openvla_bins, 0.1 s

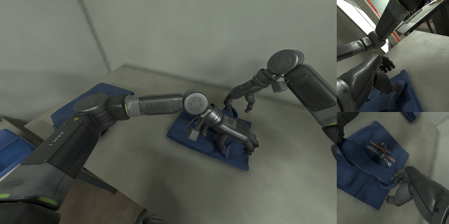R 318 -11 510, 28 73 62, -86 -10 50, 50, tips 15 14 124, 21 79 126, 4 80 125, -12 80 121, -28 82 110. L 225 126 383, 35 74 58, -83 -4 55, 50, tips 15 -15 125, 21 -79 125, 4 -79 125, -13 -79 122, -27 -82 110. Base. Head 5 38. Camera 462, -2 -68 -74

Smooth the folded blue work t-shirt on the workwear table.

126 125 125 126 131 125 133 128 128 128 128 128 128 128 128 128 128 128 128 128 128 128 128 124 124 127 130 127 133 128 128 128 128 128 128 128 128 128 128 128 128 128 128 128 128 128 128 128 128
